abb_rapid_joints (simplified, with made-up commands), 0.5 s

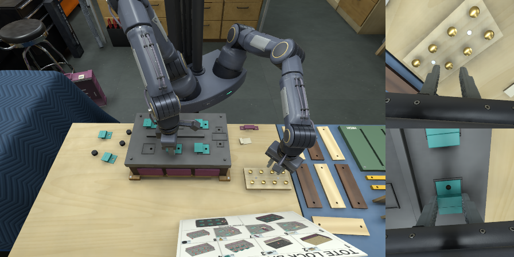R joints 22 8 -3 115 -24 51 -65, 340 -381 147, 0 0 -100, 81 -58 0, 39. L joints -21 80 19 37 -38 77 -42, 608 -84 62, 0 0 -100, -99 -16 0, 33. Torso joints 530. Base. Camera 692 -527 770, -49 33 -81, 57 82 -1
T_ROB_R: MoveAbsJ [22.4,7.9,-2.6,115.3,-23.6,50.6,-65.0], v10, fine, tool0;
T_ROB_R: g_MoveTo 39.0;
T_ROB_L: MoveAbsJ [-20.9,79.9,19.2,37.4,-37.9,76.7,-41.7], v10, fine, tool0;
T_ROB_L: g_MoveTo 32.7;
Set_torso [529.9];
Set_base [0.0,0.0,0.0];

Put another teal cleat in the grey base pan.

T_ROB_R: MoveAbsJ [22.4,7.9,-2.6,115.2,-23.5,50.7,-65.1], v10, fine, tool0;
T_ROB_R: g_MoveTo 51.1;
Set_base [0.0,-0.1,0.0];
